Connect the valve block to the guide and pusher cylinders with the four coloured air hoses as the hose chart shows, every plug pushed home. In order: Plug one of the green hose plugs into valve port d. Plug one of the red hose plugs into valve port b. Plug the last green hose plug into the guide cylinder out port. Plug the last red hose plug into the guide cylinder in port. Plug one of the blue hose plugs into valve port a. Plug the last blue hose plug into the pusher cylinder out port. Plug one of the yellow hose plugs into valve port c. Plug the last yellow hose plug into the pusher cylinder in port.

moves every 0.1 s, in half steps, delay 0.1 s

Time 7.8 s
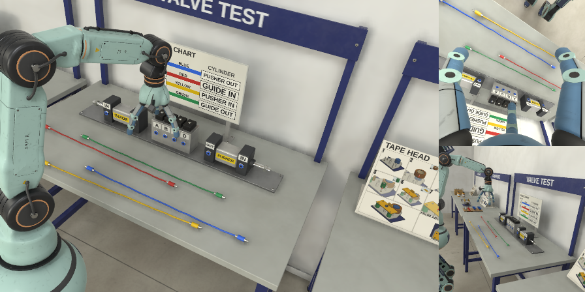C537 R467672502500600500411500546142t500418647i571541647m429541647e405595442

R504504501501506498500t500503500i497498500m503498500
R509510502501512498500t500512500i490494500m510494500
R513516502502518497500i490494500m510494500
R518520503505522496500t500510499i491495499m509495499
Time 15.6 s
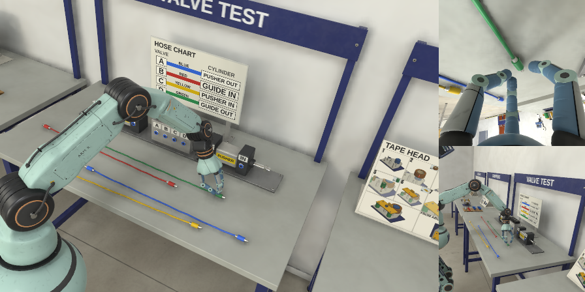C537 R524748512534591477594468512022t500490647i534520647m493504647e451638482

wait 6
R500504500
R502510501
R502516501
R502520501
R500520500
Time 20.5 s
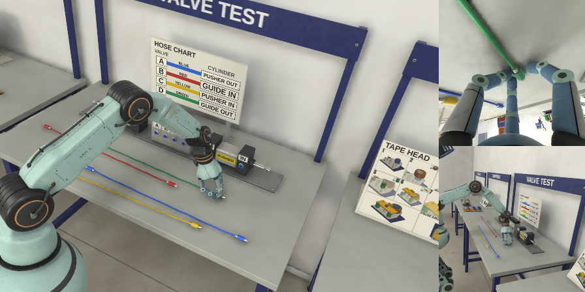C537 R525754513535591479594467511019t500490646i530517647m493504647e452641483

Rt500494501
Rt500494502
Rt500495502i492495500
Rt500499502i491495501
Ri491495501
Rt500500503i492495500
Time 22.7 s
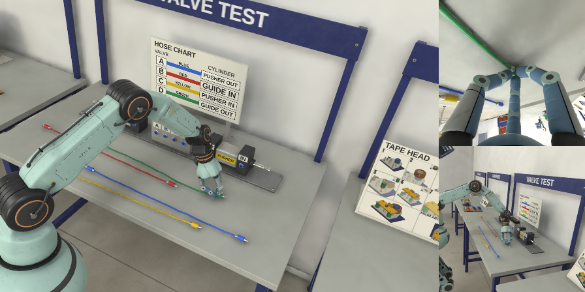C537 R525752513535591479594467511007t500490646i515509646m495503646e452640482

Rt500499499i499502500m497498500
R499498502t500502501i502500500m501503500
Rm502504501
Ri503499500
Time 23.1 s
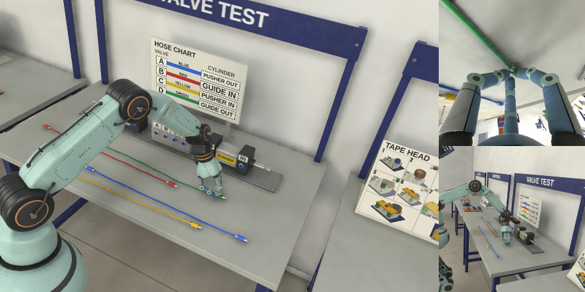C537 R524752513535591479594467511009t500489646i515510646m492502646e452640482

Rt500501501i495496500m501502500
hold
hold
hold
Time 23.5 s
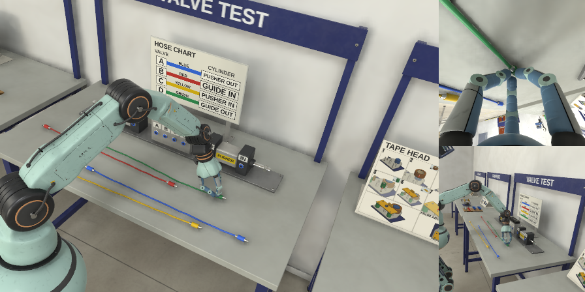C537 R524752513535591479594467511005t500490647i511507647m493504646e452640482

Ri499499500
hold
hold
Ri499498500
hold
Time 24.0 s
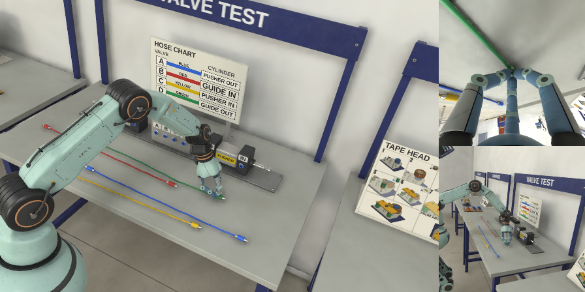C537 R524752513535591479594467511004t500490647i510506647m493504646e452640482

Ri499497500
Rt500501499i499497499
hold
Rt500502499i498498498
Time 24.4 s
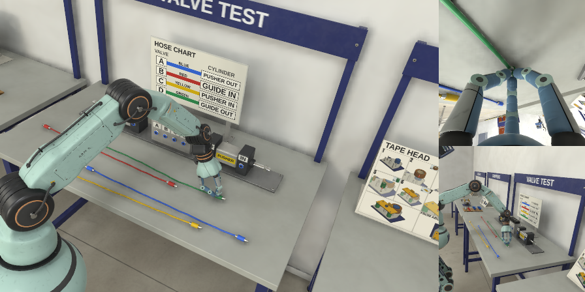C537 R524752513535591479594467511004t500490647i511505647m493504646e452640482

R501500498i497499497
R498490499t500502499i497501497
R498480499501502498500i498502498
R500480500504506501500t500501500i501502501
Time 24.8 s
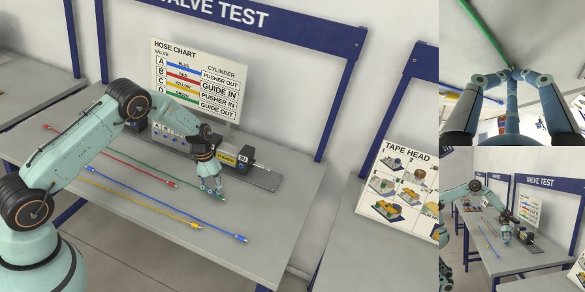C537 R524750513535591479594466511002t500491646i508505644m493505647e451638482

R502486501509512504500t500499501i502501502
R502492501512518507500i502500502
R502496501514520508500
R502498501514520508500
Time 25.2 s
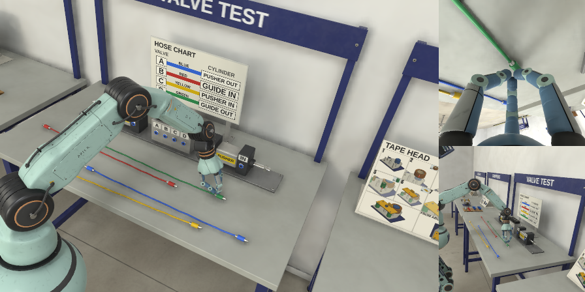C537 R524748513529594483595470497004t500490647i510506646m493505647e452637480

R502500501515520506500
R499500502517520508500
R499498502517520508500
R502498501512518507500
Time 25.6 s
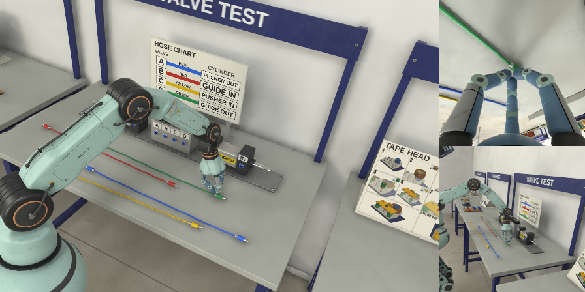C537 R524748514521597490595477479004t500490647i510506646m493505647e454637477

R502500501511514506500
R500500500508510503500
R500500500505508504500
R500500500503504502500
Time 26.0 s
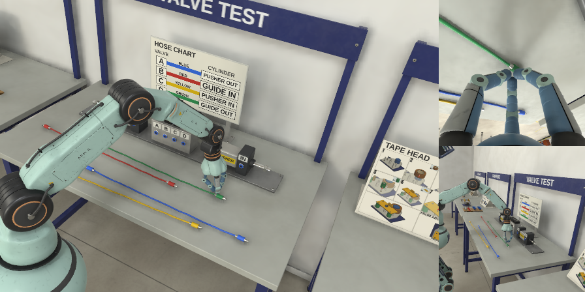C537 R524747514517598494593482469004t500490647i510506646m493505647e455637476

hold
hold
hold
Rt500520487i508505500m492504500
Rt500526481
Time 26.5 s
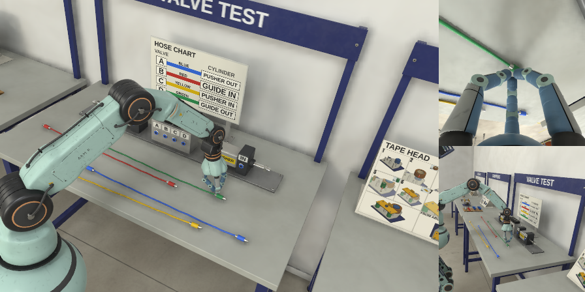C537 R524747514517598495593482469003t500494645i511507646m492505646e455637476

Rt500525479i509505500m492504499
Rt500521476i506504501m491504500
Rt500514478
Rt500508481
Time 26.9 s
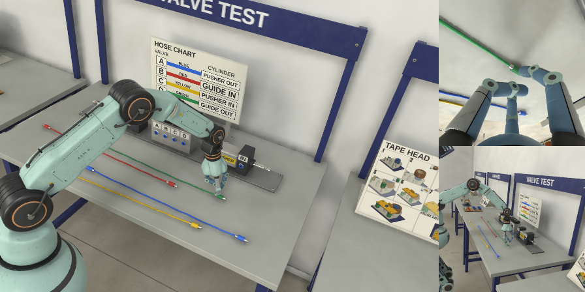C537 R524747514517598495593482469031t500526615i520512647m481511646e455637476

Rt500502492i501500500
Rt500500496
Rt500500496
hold
Rt500500496
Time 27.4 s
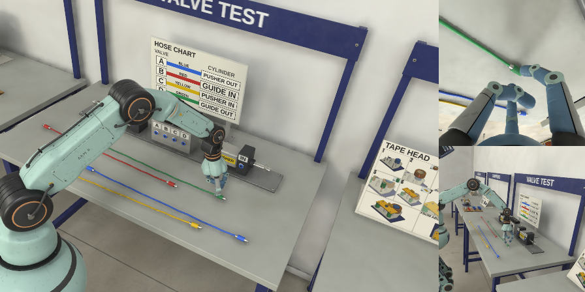C537 R524747514517598495593482469035t500528604i521512647m479512647e455637476

hold
Rt500500499i497498500m503498500
Rt500500501
hold
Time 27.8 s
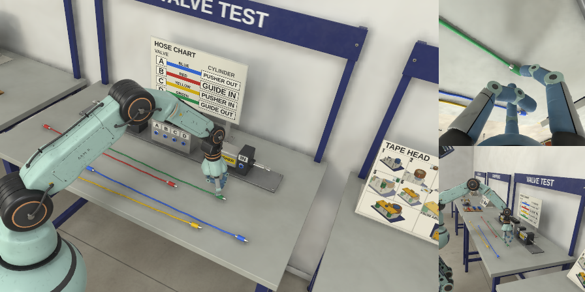C537 R524747514517598495593482469032t500528601i519511647m481511647e455637476

hold
hold
hold
hold
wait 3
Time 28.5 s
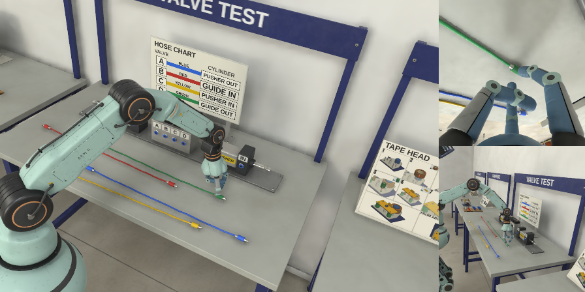C537 R524747514517598495593482469030t500528602i518510647m482510647e455637476

hold
R500504500498502496500
R500506500496502489500
R500510500494504485500
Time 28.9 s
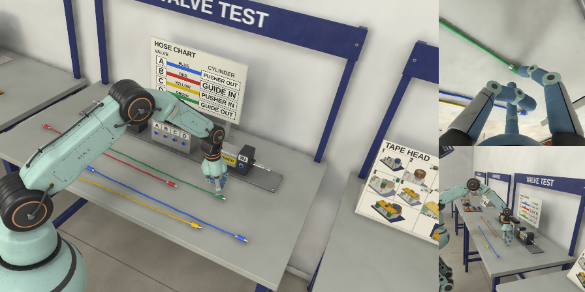C537 R524748514519598494593480468030t500528602i518510647m482510647e454636477

R503514500492504481500
R504520498493504480500
R503524500493504482500
R503524500496502489500
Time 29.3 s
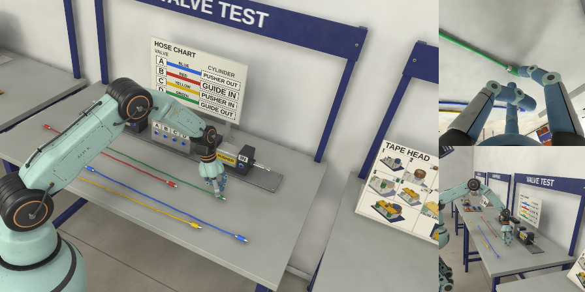C537 R525751513532594488588466467030t500528602i518510647m482510647e452638480

R502520501
R500514500
R500510500
R500506500
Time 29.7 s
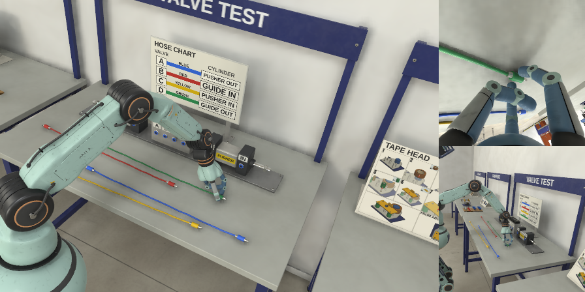C537 R526755514535593487587463467030t500528602i518510647m482510647e453640481

hold
Ri501501500
Rm500501500
R500502500i492495500m509495500
Ri493496501m507496501
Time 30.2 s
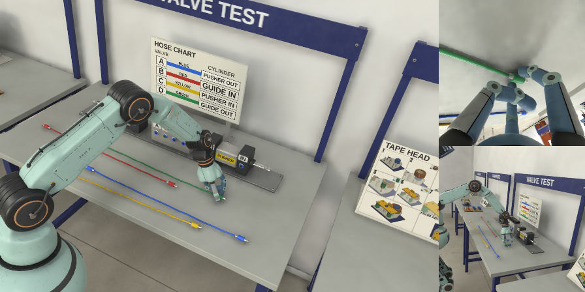C537 R525756514535593487587462467030t500528602i518511647m482511647e453640481

Ri493495501
Ri493495500
Ri491494498
Ri489492495
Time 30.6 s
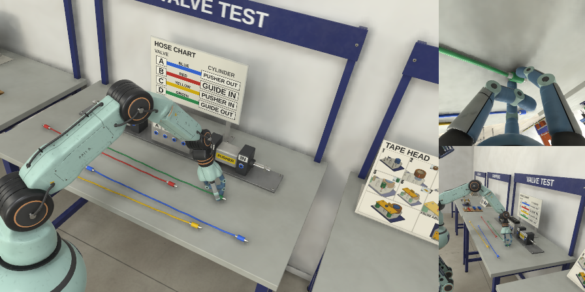C537 R526755514536593487586462467024t500528602i513508649m485508649e453639481

Ri486490492
Ri487490492
hold
Ri490495493
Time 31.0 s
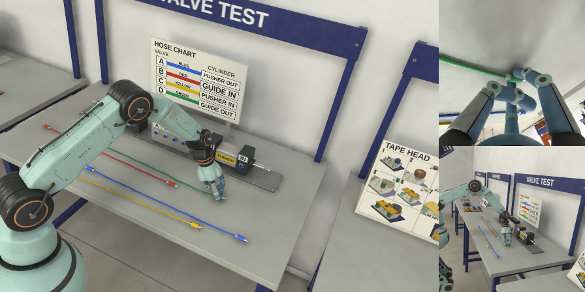C537 R526755514536593487586462467022t500528602i511503647m484508649e453640481

Ri491499494
Ri492504495
Ri492509497
Ri493511498
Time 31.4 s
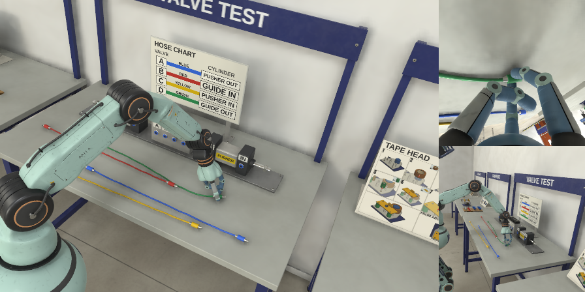C537 R525755514535593487587462467022t500528602i510503645m485509649e453640481

Ri492511499
Ri491508500
Ri490501499
Ri493494500
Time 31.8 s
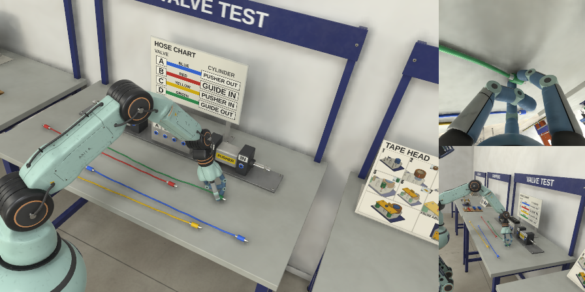C537 R525755514535593487587462467027t500528602i511515648m484509649e453640481

Ri495486498
Ri494481494
Ri492480492
Ri494481492
